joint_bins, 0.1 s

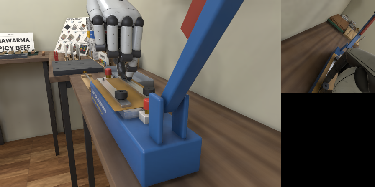R joints -12 6 89 -72 110 63, 572 -27 102, 0 0 -100, 9 -100 0, 6, tips 22 46 176, 23 85 178, 9 62 101, -14 57 90, -30 56 81. Torso joints 203. Base. Camera 411 -507 205, 37 88 -31, 92 -39 0

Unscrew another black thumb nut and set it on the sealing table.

128 123 134 133 116 123 0 128 128 128 128 128 128 128 128 127 128 128 127 128 128 127 128 128 128 128
